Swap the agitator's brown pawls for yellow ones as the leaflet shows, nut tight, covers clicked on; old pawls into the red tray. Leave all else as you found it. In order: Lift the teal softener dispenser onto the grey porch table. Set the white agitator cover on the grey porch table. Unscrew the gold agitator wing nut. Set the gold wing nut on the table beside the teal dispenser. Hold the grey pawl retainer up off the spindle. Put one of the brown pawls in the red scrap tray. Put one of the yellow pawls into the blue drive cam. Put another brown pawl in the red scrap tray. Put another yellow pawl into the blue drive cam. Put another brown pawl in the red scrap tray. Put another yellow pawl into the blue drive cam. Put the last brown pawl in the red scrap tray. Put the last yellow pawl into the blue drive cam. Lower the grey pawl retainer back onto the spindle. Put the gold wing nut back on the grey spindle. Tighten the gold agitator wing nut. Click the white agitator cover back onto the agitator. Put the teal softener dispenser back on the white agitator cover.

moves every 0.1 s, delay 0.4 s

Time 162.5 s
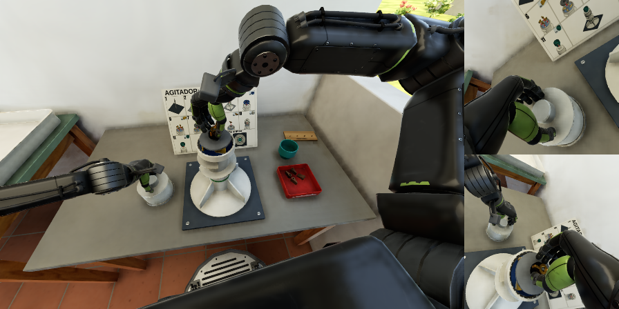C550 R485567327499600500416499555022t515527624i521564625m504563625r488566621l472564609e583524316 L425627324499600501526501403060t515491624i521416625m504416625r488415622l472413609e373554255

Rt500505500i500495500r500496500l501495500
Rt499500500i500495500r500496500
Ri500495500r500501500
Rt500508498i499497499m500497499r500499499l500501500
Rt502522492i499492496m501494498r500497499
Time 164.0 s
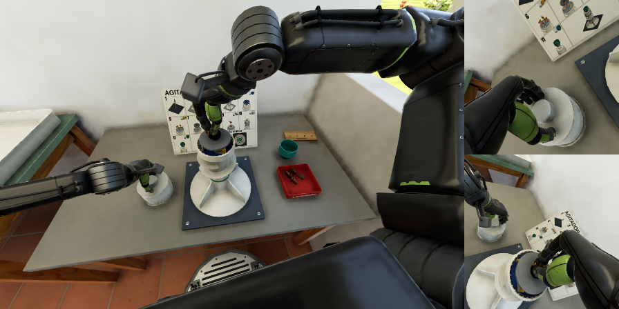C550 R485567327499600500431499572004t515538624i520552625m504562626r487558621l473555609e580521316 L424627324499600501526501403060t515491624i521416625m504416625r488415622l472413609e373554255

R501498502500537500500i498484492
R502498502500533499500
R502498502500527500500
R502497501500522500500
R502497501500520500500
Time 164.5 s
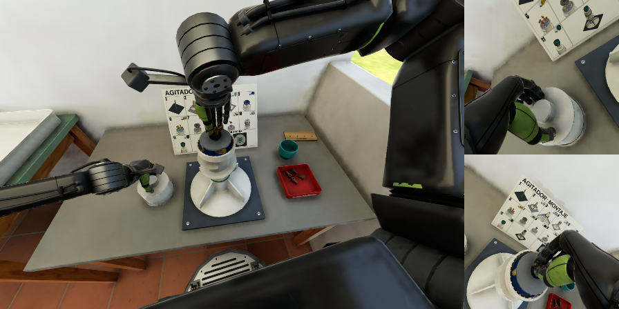C550 R484567329499600500494500600003t514539624i520552624m504562625r488558622l473555609e564509314 L425627324499600501526501403060t515491624i521416625m504416625r488415622l472413609e373554255

R503497501500519500500
R503497501500519500500
R503497500500520500500e484496496
R504497500500520500500t506531484i499487493
R504497500500517500500
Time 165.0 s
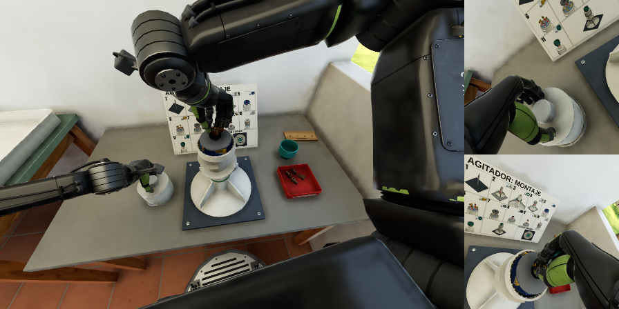C550 R485567330500600500539500592003t514538624i521551624m504563626r488560622l473555609e551505313 L425627324499600501526501403060t515491624i521416625m504416625r488415622l472413609e373554255

R503497499500512500500e491495495
R503497499500508500500t507532484i495490495m500488495r500492497
R503497499500507500500e494493494
R503497499500507500500
R503497498500507500500
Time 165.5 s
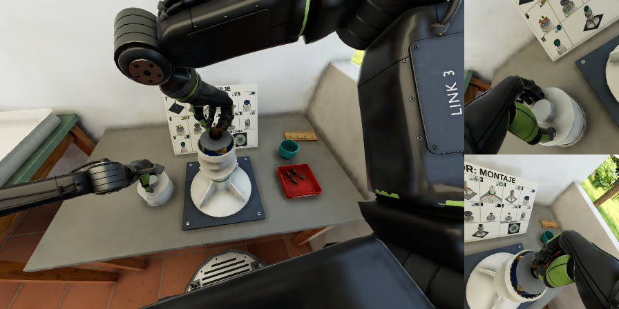C550 R486567330500600500567500574003t513537624i525548623m505562625r488561622l473555609e544504312 L425627324499600501526501403060t515491624i521416625m504416625r488415622l472413609e373554255

R503497498500507500500t509533484r501491496
R503497498500507500500
R503497498500507500500e495498497
R503497498500507500500
R503497498500507500500t511533484i501491496r500491496e494495494
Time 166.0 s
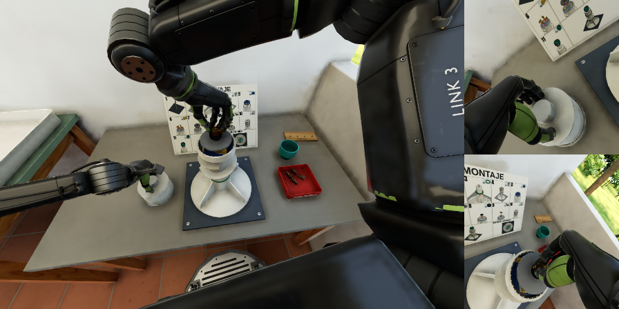C550 R486567331500600501576499565004t512537624i519549623m504563626r487562622l473555609e541502309 L425627324499600501526501403060t515491624i521416625m504416625r488415622l472413609e373554254

R503498498499507500500e494494493
R503497498499507500500
R503497498500507500500
R503498498500507500500
R503497498500508500500
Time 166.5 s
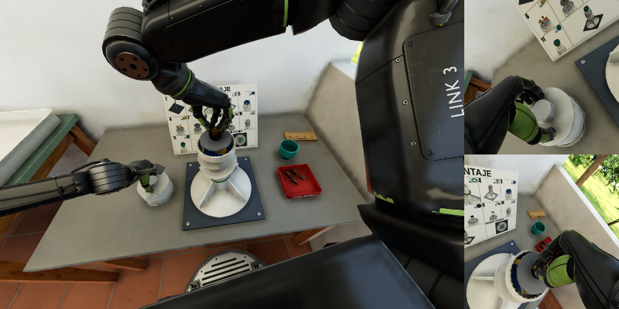C550 R486567331501600501583499555004t513537624i520549623m504563626r488562622l473555609e538501307 L425627324499600501526501403060t515491624i521416625m504416625r488415622l472413609e373554254

R503497498499508500500
R503497498499507500500
R503497498500507500500
R503497497500508500500
R503498497499508500500t511533483i499492496m500487494r501491496e495499497
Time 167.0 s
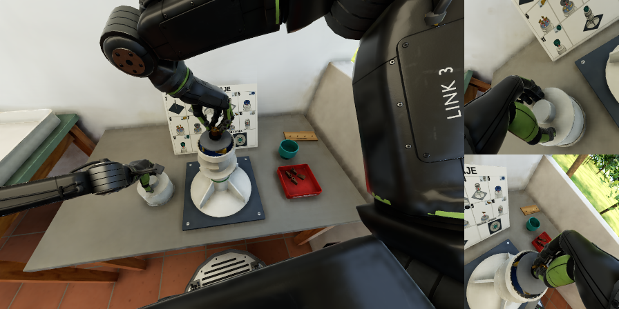C550 R486567331500600501590499545004t513537624i521549623m504563626r488563622l473555609e536500307 L425627324499600501526501403060t515491624i521416625m504416625r488415622l472413609e373554254

R503498498499507500500
R503497497500507500500e494496495
R503498497500508500500e493495494 L501498499
R502499499500499500500e500503502
hold
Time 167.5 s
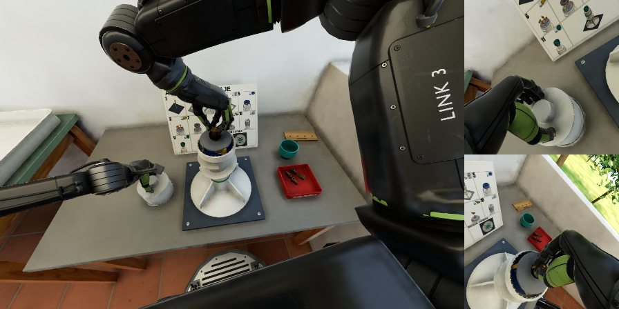C550 R486567331501600501594499533004t513537624i521549623m504563626r488563622l473555609e534500306 L425627324499600501526501403060t515491624i521416625m504416625r488415622l472413609e373554254

Rt512533484r500492497
hold
hold
Rt510527488i499493497m500490495r500494498 Lt500495500i500505500m500505500r500505500l500504500
Rt504511497i500498499m500496499r500498499 Lt500494500
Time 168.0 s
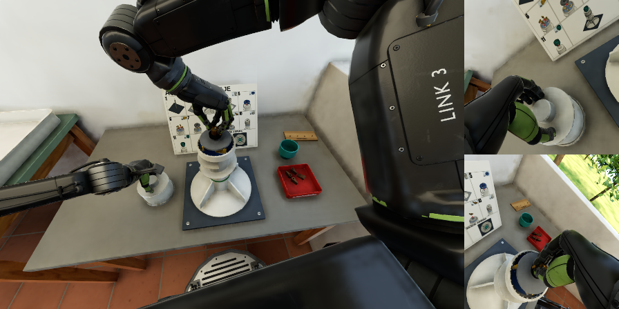C550 R486567331501600501595499532004t514537624i521549623m504563626r488562621l473555609e533500306 L425627324499600501526501403060t515491624i521416625m504416625r488415622l472413609e373554255

Rt500499500i500501500m500501500r500501500l500501500 Li500505500m500505500r500505500l500504500
Rt500497500i500503500m500503500r500503500l500503500 Lt500496500i500505500m500505500r500505500l500504500
Rt500496499i500505500m500505499r500505500l500506500 Lt500496500i500505500m500505500r500505500l500504500
Rt501485499i500517501m500515499r500516500l500517500 Lt500496500i500505500m500505500r500505500l500504500
Rt502473499i500531502m500520500r500521501l501523501 Lt500496500i500506500m500505500r500505500l500504500
Rt501466500i500532503m500526501r500531501l499533498 Lt500496500i500506500m500505500r500505500l500504500
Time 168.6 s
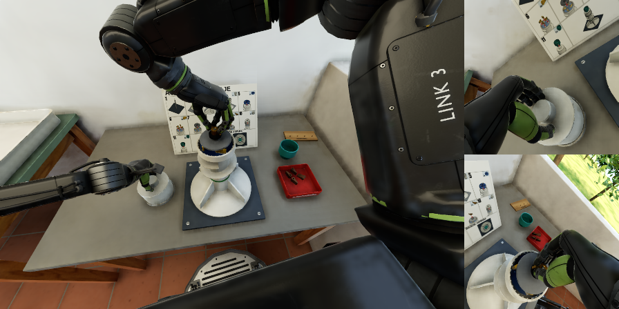C550 R487567331501600501595499531007t513535625i521550624m504564626r488564621l473555609e533500306 L425627324499600501526501403049t515486624i521421626m504421625r488420622l473418609e373554255

Rt501469500i500534501m500527500r500528500l499531494 Lt500501500i500501500m500505500r500505500l500504500
Rl500519494 Lt500495499i500503499m500501499r500506500l500508500
Rr500506499l500510495 Lt501481496i500510497m500504498
R501499499i500505499 Lt502473494i499514497m500505498
Ri500503499l500502499 Lm500506498
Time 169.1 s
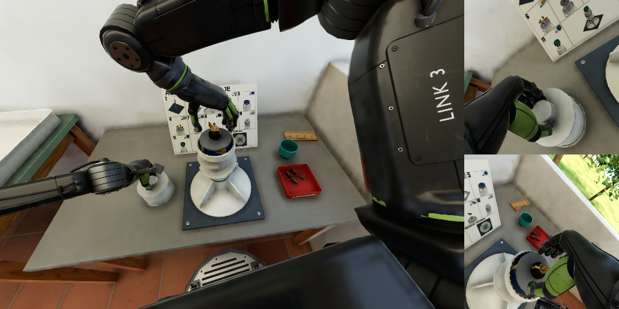C550 R487567331501600501595499531068t515504624i521584627m504590626r488593623l472588609e533500306 L425627324499600501526501403039t515482624i521428626m504428626r488428622l472424609e373554255

Li499515497m500508498r500501500l500501500
R501498499
R502489500
R505479501e503489490 L501497500
R518476507500497500500e514482487 L501490499
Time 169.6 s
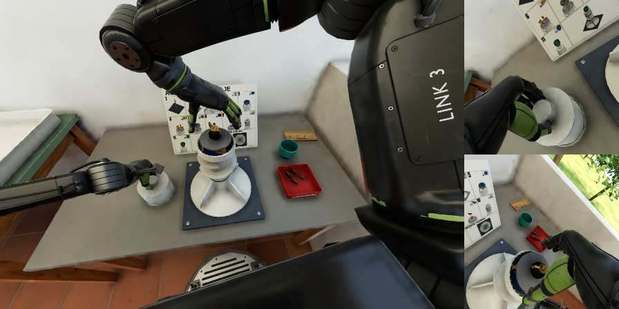C550 R486567331501600501595499531096t515490624i521602626m504604625r488604622l472603603e533500306 L425627324499600501526501403036t515479624i521427626m504428625r488433622l472432609e373554255

R532477514500493500500e530485492 L502480499
R543484520500491500500e542492499 L508470500
R548493524500490500500e546499503 L514464501500501500500t502474493i500516496
R548505525500490500500e546504505 L519458502500502500500t502471491i499518495m501509497
R544517523500489500500e542509506 L522455501500502500500t503468490i499520495m501510497
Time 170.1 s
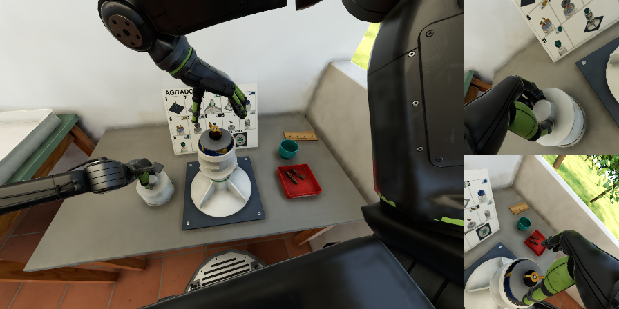C550 R492559334501600501594499534096t515490624i521601626m504604625r488604622l472603603e536496303 L425625324499600501526501403036t515479624i521428626m503428625r488434622l472432609e373553255

R540527520500490500500e540517510 L523453501500502500500t503467489i499521494m501511497
R536533518500490500500e537522512 L523452502500503501500
R533537518500491500500e532522510 L523452502
R531539517501491500500e530526510 L524451501500502500500
R531539516501491500500e534535512 L524451500500502500500
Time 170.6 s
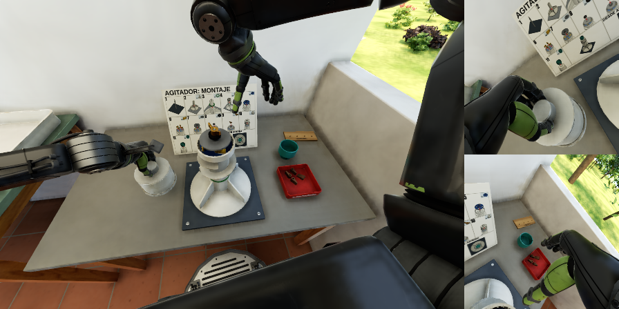C550 R516561347500600500585500552096t515490624i521601626m504604625r488604622l472603603e560496304 L433603325500600501524501403036t515479624i521428626m504428625r488434622l472432609e374544257

R531538514500492500500e536541511 L523451500500502500500
R531539515500492500500e533541507 L524451500500503500500
R531539516501491500500e533542502 L525451499
R531539516501491500500e531544499 L525451499500502500500
R530540515501491500500e527537495 L526452501500503500500
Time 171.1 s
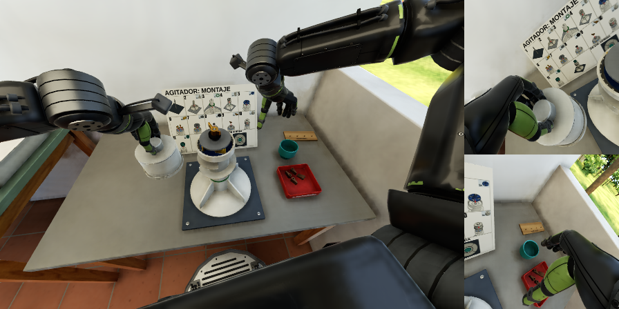C550 R533583357500600500575500566096t515490624i521601626m504604625r488604622l472603603e580510310 L446577326499600501520502402035t515478624i521428626m504428626r488434622l472432609e382529264

R531540515501491500500e524533492 L527454502
R532539515500491500500e522531490 L529456501500502500500
R530537515500492500500 L536463502500503500500
R526533513501493500500 L543474502500503500500
R517527509501496500500e509520495 L543492502500503500500
